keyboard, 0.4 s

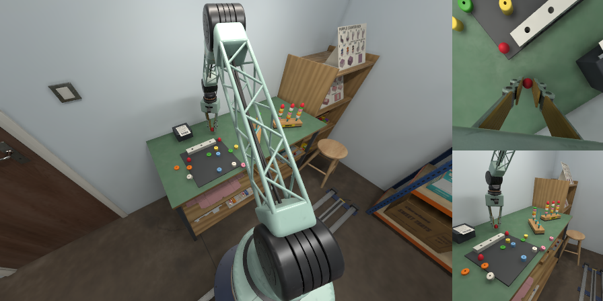R -107 736 952, 0 100 0, -98 0 22, 27. Camera 785, 0 72 69, 100 0 0

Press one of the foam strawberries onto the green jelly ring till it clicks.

> d20 r58 w3 x11
